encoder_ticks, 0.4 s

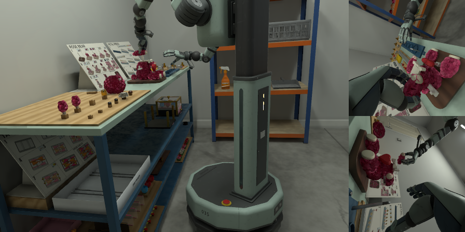R joints 76 39 40 56 -71 -19 -108, 631 -195 899, 81 46 -37, -10 73 67, 81, tips 13 -11 103, 18 89 104, 3 89 105, -11 90 102. L joints 140 -10 -2 98 -27 -1 -49, 584 80 974, 30 17 -94, -49 87 0, 32, tips 13 -16 104, 20 -60 105, 5 -61 105, -9 -36 47. Torso joints 708. Base. Camera -676 1108 1026, 67 -68 -28, -72 -69 -7
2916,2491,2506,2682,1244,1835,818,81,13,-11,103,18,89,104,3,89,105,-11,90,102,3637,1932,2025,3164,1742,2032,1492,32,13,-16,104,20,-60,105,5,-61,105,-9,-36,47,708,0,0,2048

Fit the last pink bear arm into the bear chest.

2917,2491,2505,2683,1245,1836,817,81,13,-10,103,18,89,104,3,90,105,-11,90,102,3592,1932,2054,3182,1800,2103,1444,17,14,-34,101,19,-52,103,5,-52,102,-9,-36,47,708,0,0,2048
